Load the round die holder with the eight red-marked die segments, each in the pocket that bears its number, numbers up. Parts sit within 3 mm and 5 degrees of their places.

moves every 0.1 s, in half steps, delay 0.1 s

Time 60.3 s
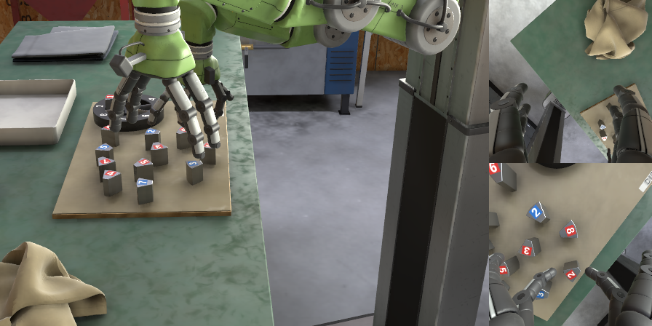C528 R473660603492599508568499573126t518402631i518604628m482531647r482469647e543615636 L469608482500600500416500555126t518574647i518426647m482426647r482574647e533569519

R515514476498438499500
R511518486497462501500
R506512494497482501500
R503504499
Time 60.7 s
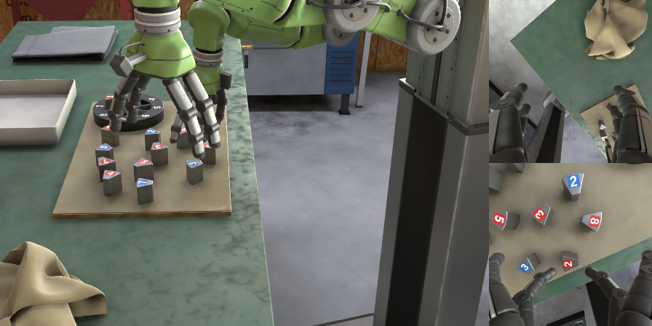C528 R476664598490599504534500594126t518402631i518604628m482531647r482469647e545615637 L469608482500600500416500555126t518574647i518426647m482426647r482574647e533569519

R502500501500500500500
hold
hold
hold
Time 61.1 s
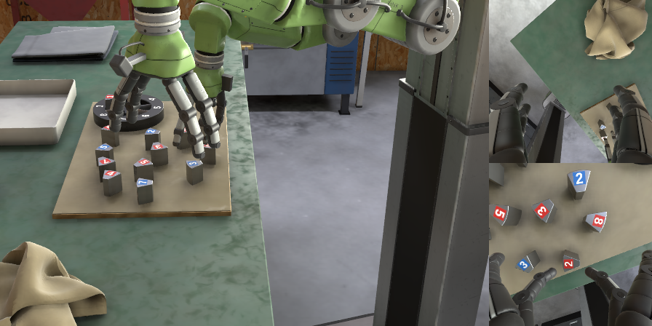C528 R476664598490599503533500594126t518402631i518604628m482531647r482469647e545615637 L469608482500600500416500555126t518574647i518426647m482426647r482574647e533569519

hold
R501500503
hold
R501500503
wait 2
R501510503
R501520503
R501528503
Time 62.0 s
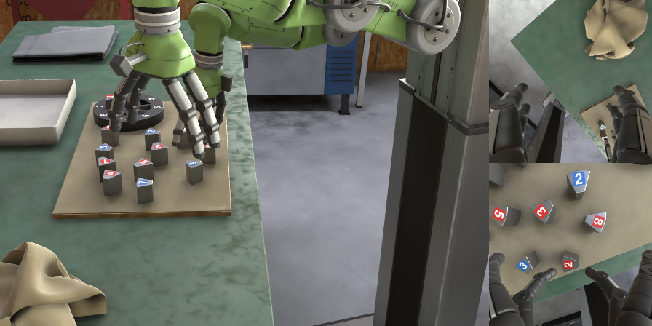C528 R476665599491599503533500594126t518402631i518604628m482531647r482469647e546616637 L469608482500600500416500555126t518574647i518426647m482426647r482574647e533569519

R501532503
R501526503
R501516503
R502506501
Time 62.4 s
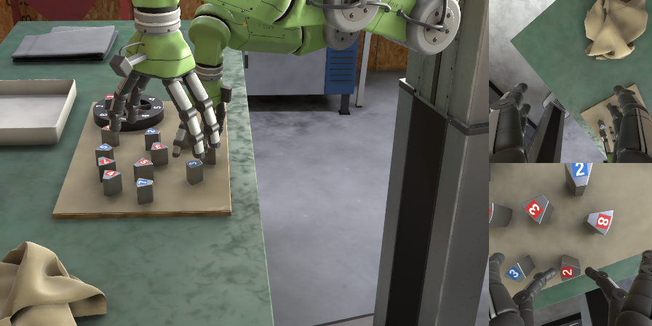C528 R476671599491599504533500594126t518402631i518604628m482531647r482469647e546617638 L469608482500600499416500555126t518574647i518426647m482426647r482574647e533569519

hold
hold
Rm500492500r500509500
Rm500488500r500512500
